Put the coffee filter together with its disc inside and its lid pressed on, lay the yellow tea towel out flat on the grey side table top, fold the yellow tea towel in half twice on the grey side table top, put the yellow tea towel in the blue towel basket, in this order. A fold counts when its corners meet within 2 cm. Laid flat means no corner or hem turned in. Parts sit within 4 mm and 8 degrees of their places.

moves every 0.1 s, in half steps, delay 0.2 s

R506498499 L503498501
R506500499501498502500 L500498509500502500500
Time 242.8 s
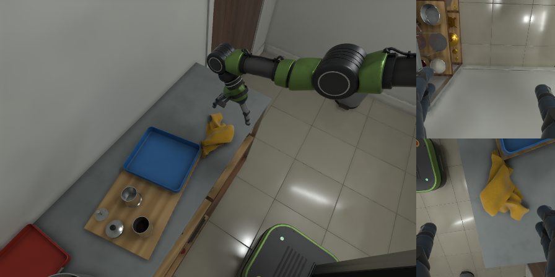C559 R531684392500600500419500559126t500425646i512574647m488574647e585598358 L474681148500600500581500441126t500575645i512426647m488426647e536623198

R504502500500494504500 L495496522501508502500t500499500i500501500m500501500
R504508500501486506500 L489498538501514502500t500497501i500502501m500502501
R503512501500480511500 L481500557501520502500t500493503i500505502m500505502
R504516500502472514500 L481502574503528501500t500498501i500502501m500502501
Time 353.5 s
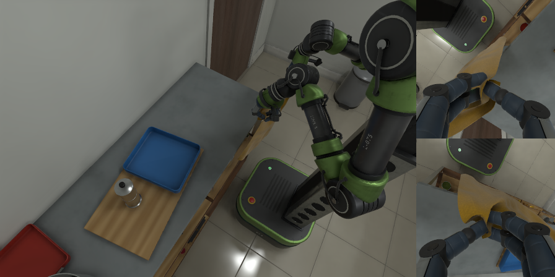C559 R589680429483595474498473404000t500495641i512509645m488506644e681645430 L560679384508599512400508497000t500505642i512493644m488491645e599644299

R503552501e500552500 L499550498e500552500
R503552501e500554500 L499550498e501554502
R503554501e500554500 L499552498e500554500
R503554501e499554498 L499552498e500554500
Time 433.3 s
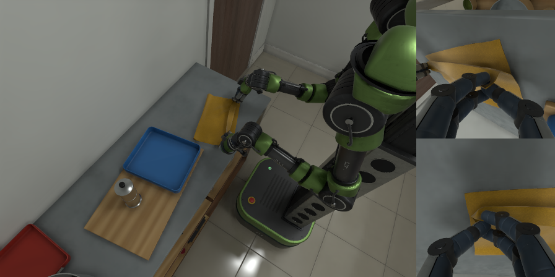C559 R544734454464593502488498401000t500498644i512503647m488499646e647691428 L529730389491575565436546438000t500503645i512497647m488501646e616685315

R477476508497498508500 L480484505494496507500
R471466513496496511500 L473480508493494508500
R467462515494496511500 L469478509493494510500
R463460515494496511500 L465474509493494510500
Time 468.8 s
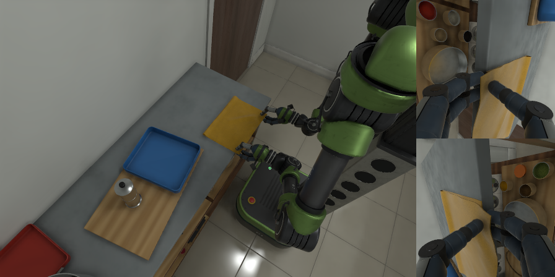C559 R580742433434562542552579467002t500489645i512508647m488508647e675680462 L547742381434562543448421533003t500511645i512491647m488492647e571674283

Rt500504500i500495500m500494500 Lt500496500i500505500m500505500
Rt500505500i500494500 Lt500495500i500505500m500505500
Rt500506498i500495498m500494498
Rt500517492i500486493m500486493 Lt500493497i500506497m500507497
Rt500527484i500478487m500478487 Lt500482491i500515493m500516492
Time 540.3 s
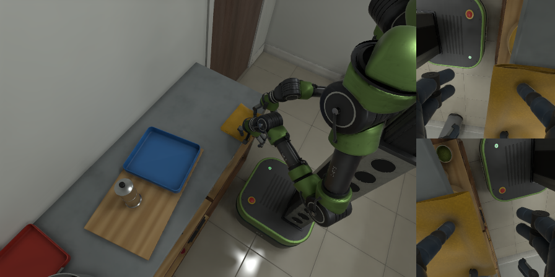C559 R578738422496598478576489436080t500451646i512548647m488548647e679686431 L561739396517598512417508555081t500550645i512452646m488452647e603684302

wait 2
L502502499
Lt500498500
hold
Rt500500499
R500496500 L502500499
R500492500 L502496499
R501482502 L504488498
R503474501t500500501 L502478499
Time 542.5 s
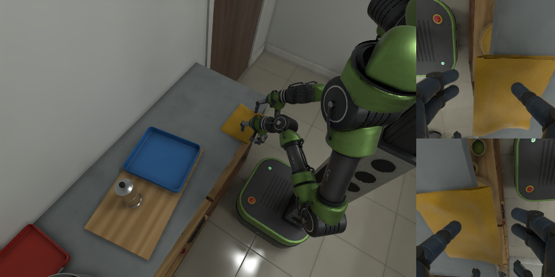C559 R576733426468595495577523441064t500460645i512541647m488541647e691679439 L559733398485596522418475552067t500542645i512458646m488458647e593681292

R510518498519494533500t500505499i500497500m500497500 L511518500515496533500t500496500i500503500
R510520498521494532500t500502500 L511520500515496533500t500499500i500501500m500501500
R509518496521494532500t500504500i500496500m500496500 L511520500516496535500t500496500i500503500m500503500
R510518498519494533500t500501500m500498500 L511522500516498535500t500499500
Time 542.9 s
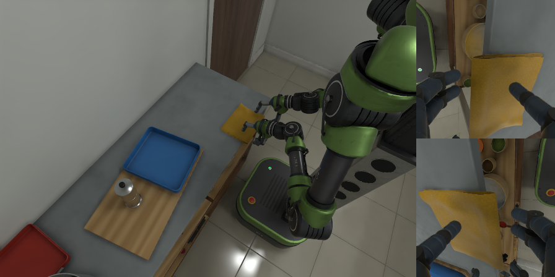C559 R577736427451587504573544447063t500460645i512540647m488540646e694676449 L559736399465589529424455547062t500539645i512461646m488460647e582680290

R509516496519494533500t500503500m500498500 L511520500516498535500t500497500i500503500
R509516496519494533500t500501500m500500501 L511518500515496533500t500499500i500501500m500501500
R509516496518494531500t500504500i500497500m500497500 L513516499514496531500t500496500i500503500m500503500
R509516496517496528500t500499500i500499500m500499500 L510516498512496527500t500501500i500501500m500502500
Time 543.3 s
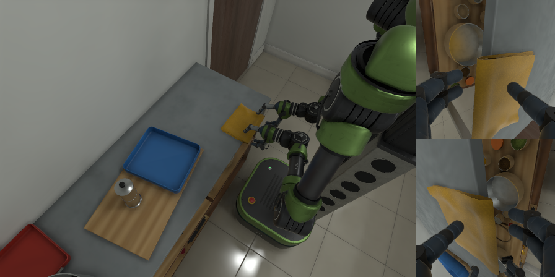C559 R579739427435575512564563456057t500463645i512537647m488537646e689675461 L560739399447577536435436541057t500537645i512463647m488463647e572681295

R507512497513496520500t500499500i500499500m500499500 L508512499509498520500m500501500
R505508498508498512500 L505508498506498513500
L504502498503500507500
hold
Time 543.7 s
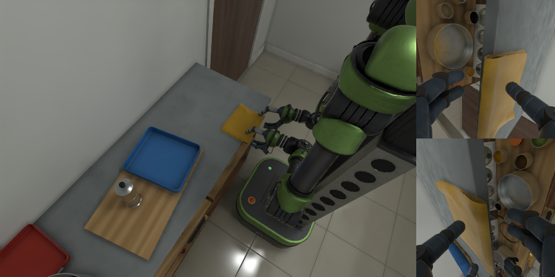C559 R580741426423562517554577465055t500464645i512536647m488536647e679676468 L562741399435564540446423534054t500536645i512465647m488464647e569684303

R499500498501500502500 L500500500
hold
hold
hold
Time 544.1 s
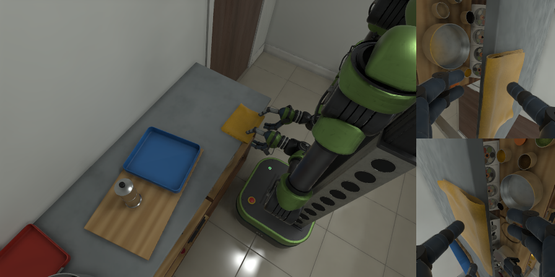C559 R580742426421559517552579467055t500463645i512536647m488536647e678677468 L562742399433561541448421533055t500537645i512464647m488464647e569684304

R495498502 L495500502
R488498508t500501500i500499500m500499500 L488500508t500499500i500501500m500501500
R481498511 L483498510
R480496513t500503500i500497500m500497500 L479496512t500497500i500503500m500503500
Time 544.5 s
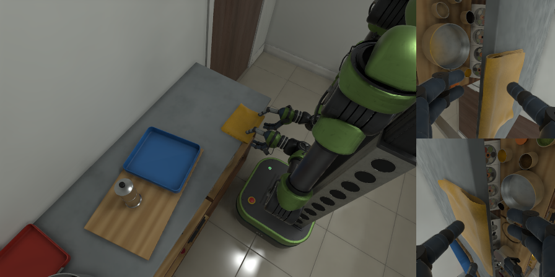C559 R579742426421559517552579467055t500463645i512536647m488536647e678677468 L562742399433561541448421533055t500537645i512465647m488464647e569684304

R480494513t500504500i500496500m500496500 L482494513t500496500i500503500m500504500
R483492512t500503500i500497500 L485494511t500497500i500503500
R488492508m500499500 L491492509i500501500m500501500
R495492502t500508499i500494499m500494499 L494492505t500492499i500506499m500506499
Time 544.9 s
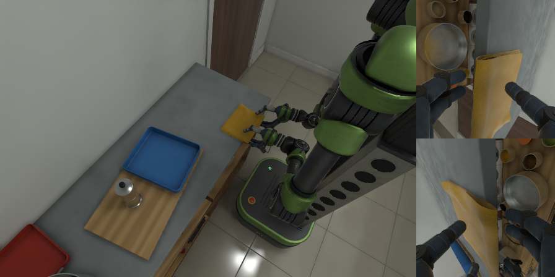C559 R576741429421559518552579467049t500466645i512533647m488533647e684677462 L558741402433561541448421533049t500534645i512467647m488467647e572684302

R500492500t500503500i500496500m500496500 L496492502t500497500i500503500m500504500
R505492496t500508500i500492500m500491500 L501492497t500492500i500508500m500509500
R505492496t500504500i500496500m500496500 L504494494t500496500i500509500m500505500
R505494496t500508500i500492500m500492500 L506496495t500492500i500508500m500508500
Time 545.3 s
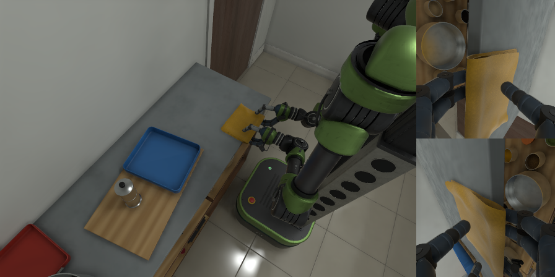C559 R575740429421559517552579467040t500471645i512528646m488528646e687677459 L557740402433561541448421533040t500529645i512471646m488472646e573684302

R505496498t500504500i500495500m500495500 L505498496t500496500m500505500
R505498498t500504500i500492500m500492500 L505498496t500496500i500504500m500505500
R505502498t500504500i500495500m500495500 L505500496t500496500i500505500m500505500
R505504496t500504500i500495500m500495500 L505502498t500496500m500505500
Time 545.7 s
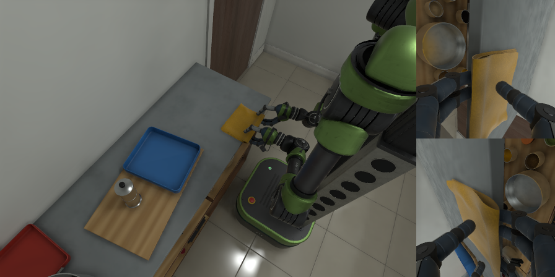C559 R576739429421559517552579467026t500478645i512521646m488521647e686676461 L558739402433561541448421533025t500522645i512479646m488479647e572684302

Rt500504500i500495500m500495500 L505504498t500496500i500505500m500505500
R503504497t500504500i500495500m500495500 L504504498t500496500i500505500m500505500
R503504497t500504500i500495500m500495500 L503504497t500496500i500505500m500505500
R503504497t500504500i500495500m500495500 L503504497t500496500i500505500m500505500
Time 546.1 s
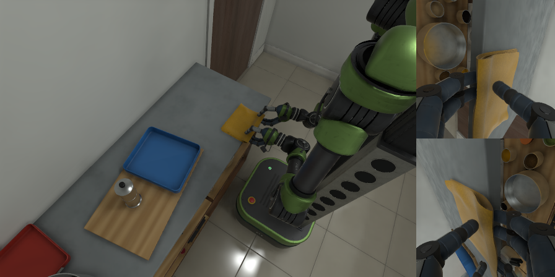C559 R576739428421559517552579467015t500483645i512515647m488515647e685676462 L559740401433561541448421533016t500517645i512484646m488485647e572684302

R504504498t500504500i500495500m500495500 L503506497t500496500i500505500m500505500
R504504498t500504500i500495500m500495500 L504506498t500496500i500505500m500505500
R504504498t500504500i500495500m500494500 L504504498t500496500i500505500m500505500
Rt500505500i500494500m500494500 Lt500496500i500505500m500506500
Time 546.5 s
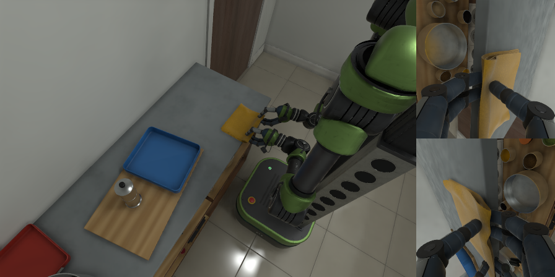C559 R577740428421559517552579467006t500487645i512510647m488510647e684677463 L559741401433561541448421533005t500512645i512490647m488490647e571684302

Rt500506499i500494499m500493499 Lt500495500i500506500m500506500
Rt500502499i500493499m500492499 Lt500499499i500507499m500507499
Rt500510495i500492496m500491496 Li500508499
Rt500521490i500484492m500484492 Lt500486494i500511495m500511495
Rt500530483i500478488m500478487 Lt500475489i500517491m500517491
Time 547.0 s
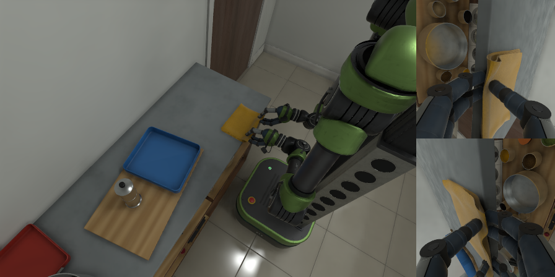C559 R577741428421559517552579467003t500487647i512506648m488506648e683677464 L560741401433561541448421533003t500513647i512493648m488494648e571684303

Rt500531483i500478488m500478487 Lt500468482i500522486m500522486
Lm500522487
Li500523487
Rt500529483
R498498501499500498500 L500496500499500498500
R497492503 L498492501
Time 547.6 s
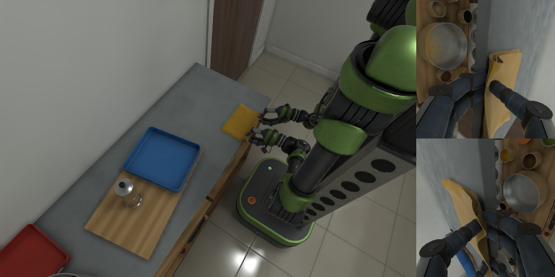C559 R577740428421559517552579467000t500488646i512504647m488504647e683677464 L560741401433561541448421533001t500513646i512494648m488496647e571684303

R494482505497500493500 L495482502497500493500
R490472507493502490500 L489474505493500490500
R483462512489502485500 L483464510491500484500
R479458516487500482500 L478458514487500482500
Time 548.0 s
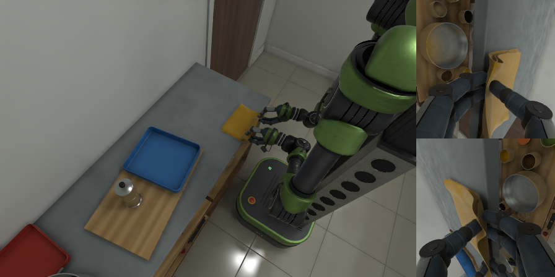C559 R576739428423561517554577466000t500488646i512504647m488504647e685676462 L559739401434564541446423534001t500513646i512494648m488496647e571684302

R476456520487500480500 L472454517487500480500
R472454521486500478500 L467454519486500478500t500470483
R466452522486500478500 L463454521486500478500
R462450523486500478500 L461454522486500478500
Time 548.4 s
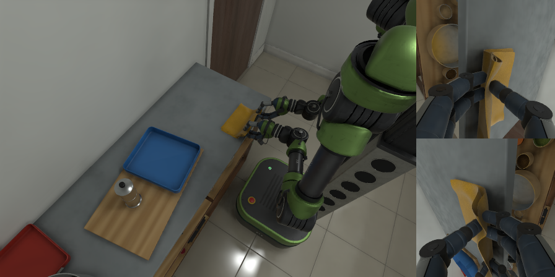C559 R573733431430571512562568460000t500488646i512504647m488504647e695674453 L555733404442573535438432540001t500512646i512494648m488496647e576683297

R458448523487500480500 L461452522488500479500
R458446523487500480500 L460450524488500479500
R456444524485500481500 L459448527487500480500
R458446523485498481500 L458448528487500480500
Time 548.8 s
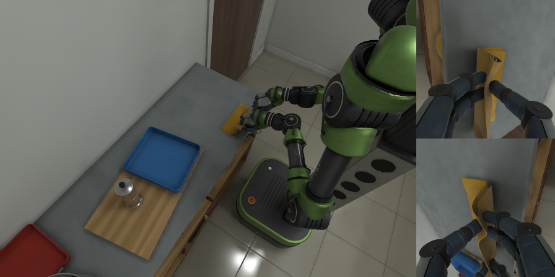C559 R567725435441580506570555455000t500489646i512504647m488504647e697676437 L549725408452583529430445545001t500512646i512493648m488496647e586684298

R458448523487498480500 L457448526487500482500
R458450523489498481500 L458446523489498481500
R460450522490496483500 L460446522490498483500
R461448522491496484500 L459446521491498484500
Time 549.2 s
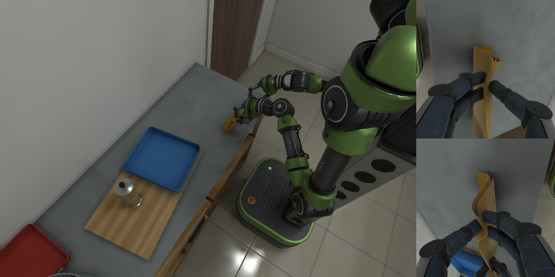C559 R560716439450587499576543451000t500489645i512504647m488505647e688682427 L542717412463590522424457548000t500512646i512493648m488496647e592687307

R460448518492496486500 L459448516492498486500
R456448513492496486500 L457448513492498488500
R453454512492496488500 L455452507493498490500
R450456511494496492500 L454456505494496492500
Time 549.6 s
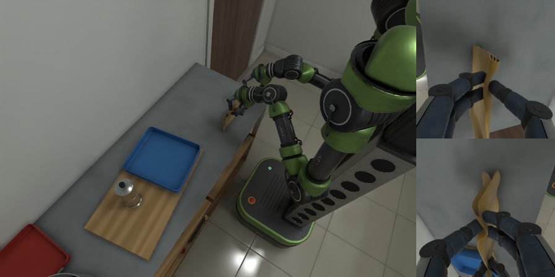C559 R553708442458591493580533450000t500489645i512504647m488505647e674687424 L535708415472595516419467549000t500512646i512493648m488496647e592690320

R448460510497498493500 L451458504495496494500
R448460510497498493500 L451460504496496495500
R445462509498496495500 L446466502496496495500
R444466507498496495500 L444470503498496495500
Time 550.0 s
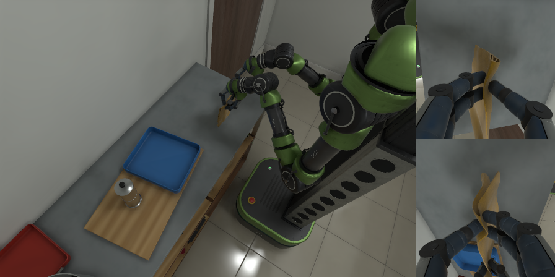C559 R544701444464593489583527451000t500489645i512504647m488505647e657691426 L527701417476596512417473549000t500512646i512493648m488495647e589691331

R442472506498496496500 L443474499498496496500
R439478505498496496500 L443478499498496496500
R438480508 L443480499499494498500
R436482509499498498500 L442482502
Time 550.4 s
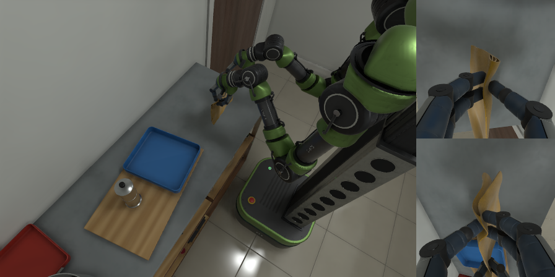C559 R534695445467593487585524453000t500489645i512504647m488505647e642691429 L518696417479597511415477547000t500512645i512493648m488495647e584691340

R435482507499496498500 L442484502497494499500
R436484504499496498500 L444484501
R437486506499496498500 L442484502499496498500
R439488505 L441484500499496498500
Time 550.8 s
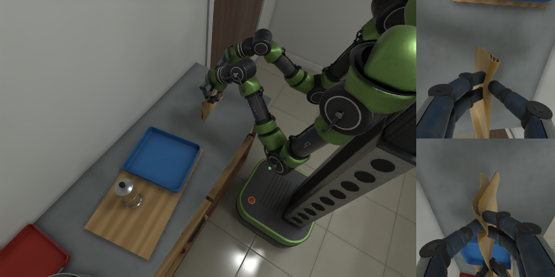C559 R522693446469594485587522455000t500489645i512504647m488505647e629690432 L508693418480598509413478545000t500512645i512493648m488495647e578690347

R437490506500498500500 L439488501500496500500
R435492507500498500500 L437492502500496500500
R436494509500496500500 L435494503500496500500
R436494509 L436494504500496500500
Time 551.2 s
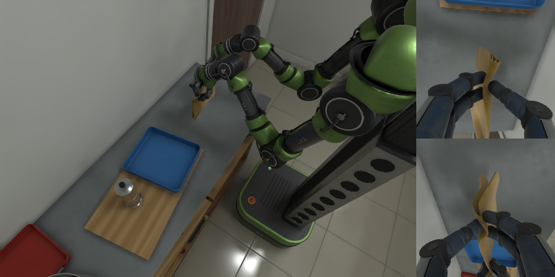C559 R511691447470594484588521457000t500489645i512504647m488505647e618687434 L497691418481598508412479544000t500512645i512493648m488495647e572688353

R436496509 L438494504501496502500
R432496511501498502500 L441494505501496502500
R432498511501496502500 L441496505501496502500
R434500510 L441498505
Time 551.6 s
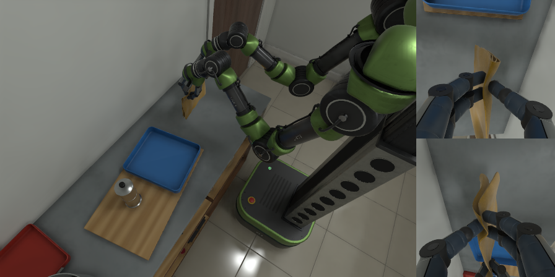C559 R500690449471594483589520458000t500489645i512504647m488505647e608682436 L486690420481598508411480542000t500512645i512493648m488495647e565686357

R441500509 L444498503501496502500
R450502505 L452498502
R467500504501498502500 L468498501
R481500502 L483498501500498500500
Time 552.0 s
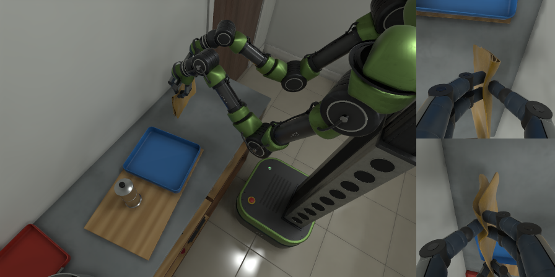C559 R488690450471594483589520460000t500489645i512504647m488505647e598678437 L476690421481598508411479540000t500512645i512493648m488495647e559683360

L496500500
hold
hold
R503500501500502500500
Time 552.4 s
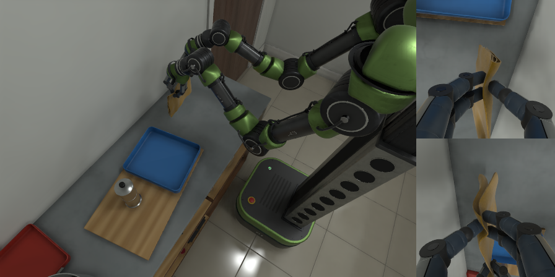C559 R484690451471594483590521461000t500489645i512504647m488505647e595675438 L472690421481598507410480539000t500511645i512493648m488495647e556682362

hold
hold
hold
hold
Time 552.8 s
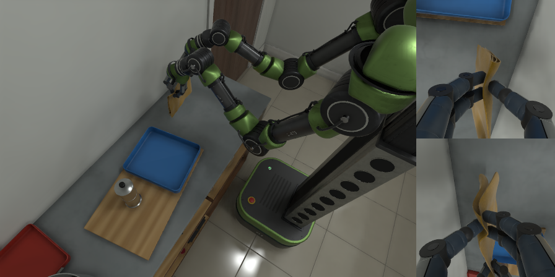C559 R484690451471594483590521461000t500489645i512504647m488505647e595675438 L472690421481598507410480539000t500511645i512493648m488495647e556682362

hold
hold
hold
hold
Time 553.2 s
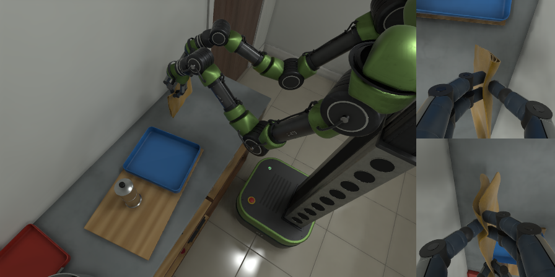C559 R484690451471594483590521461000t500489645i512504647m488505647e595675438 L472690421481598507410480539000t500511645i512493648m488495647e556682362

hold
B500501500
B500507500
B500518500
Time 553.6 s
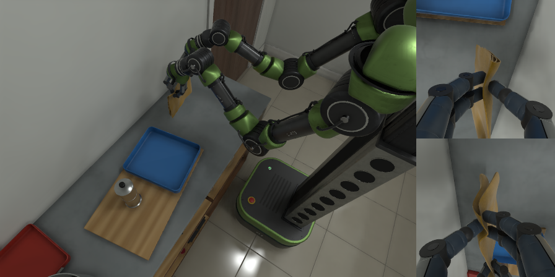C559 R484690451471594483590521461000t500489645i512504647m488505647e595675438 L472690421481598507410480539000t500511645i512493648m488495647e556682362

R500500496500500500500 B500530500
B500540500
R498500490 B500549500
B500556500
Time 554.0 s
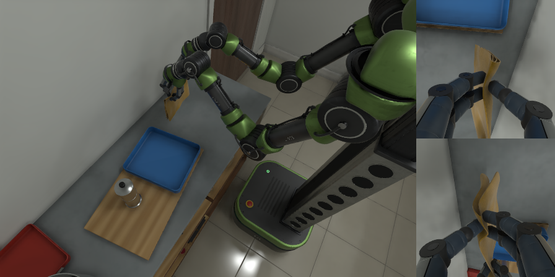C559 R480690444471594482590521461000t500489645i512504647m488505647e591675432 L468690414481598507410479539000t500511645i512493648m488495647e552682356

B500561499
B500562499
B500561500
B500558500
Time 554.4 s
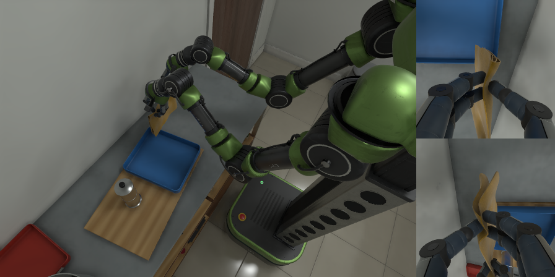C559 R466690422471594483590521461000t500489645i512504647m488505647e578675412 L454690392481598507410480539000t500511645i512493648m488495647e540682336

B500553500
B500546500
B500536500
L506498504 B500525500
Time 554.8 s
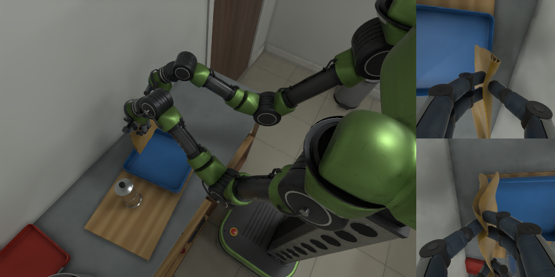C559 R453690401471594483590521461000t500489645i512504647m488505647e565675391 L440690371481598508410480539000t500511645i512493648m488495647e526682314

B500514500
hold
hold
hold
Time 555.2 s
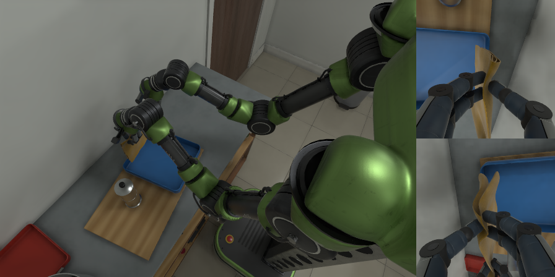C559 R448690393471594483590521461000t500489645i512504647m488505647e558675381 L435690363481598508410480539000t500511645i512493648m488495647e520682304

hold
hold
R501498497 L501498497
L502498499
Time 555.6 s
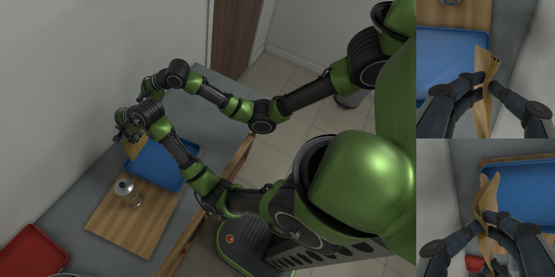C559 R448690394471594483590521461000t500489645i512504647m488505647e558675381 L436690364481598507410480539000t500511645i512493648m488495647e520682304

hold
hold
hold
hold
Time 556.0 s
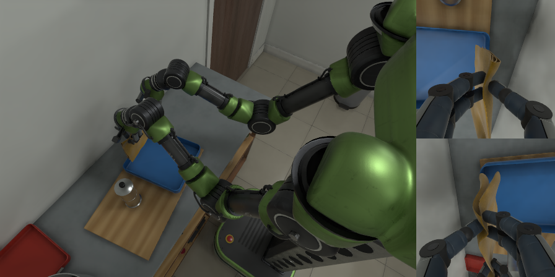C559 R448690393471594483590521461000t500489645i512504647m488505647e558675381 L436690364481598507410480539000t500511645i512493648m488495647e520682304

hold
R504502498 L503502497
R505506498 L503506497
R506514493501500502500 L506516493501500502500
R507520490 L506524489
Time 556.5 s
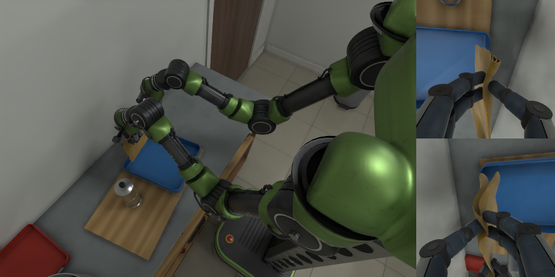C559 R448690393471594483590521461000t500489645i512504647m488505647e558675381 L436690364481598507410480539000t500511645i512493648m488495647e520682304

R508528488 L507532486
R508532488501500502500 L507534486502500504500
R506536489502500504500 L507536486
R503536492 L504536489502500504500
